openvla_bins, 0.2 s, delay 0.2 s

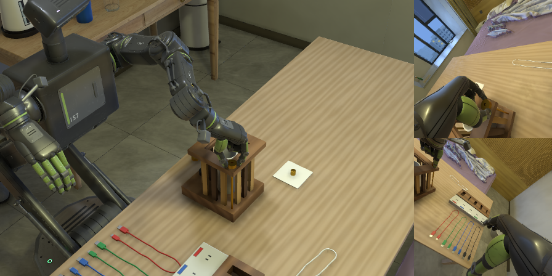R -354 79 1208, 3 77 64, 80 36 -47, 96, tips 15 -12 123, 21 106 124, 4 106 125, -13 107 122, -28 104 102. L 65 61 1362, 3 77 64, -98 16 -14, 9, tips 16 -29 124, 19 -62 125, 6 -45 63, -10 -43 56, -22 -42 51. Base. Camera 1128, -3 -77 -64

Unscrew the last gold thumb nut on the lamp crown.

128 128 128 128 128 128 255 128 128 128 128 128 128 128 128 128 128 128 128 128 128 128 128 128 128 128 128 128 0 128 128 128 128 128 128 128 128 128 128 128 128 128 128 128 128 128 128
